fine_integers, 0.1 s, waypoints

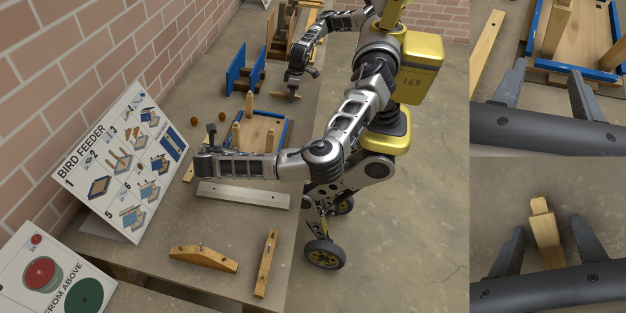R 313 -129 14, 0 0 -100, -12 99 0, 52. L 414 375 114, 8 -85 -53, -100 -9 0, 48. Base. Camera 135 1004 794, 26 -64 -72, -93 -37 0
31267,-12882,1393,-1900,31328,-27,5212,41403,37494,11357,16920,-15423,9395,4812,0,0,0

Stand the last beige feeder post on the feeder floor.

31274,-12891,1438,-1859,31409,-47,54,41362,37464,11355,16993,-15400,9368,4812,-24,-4,-4
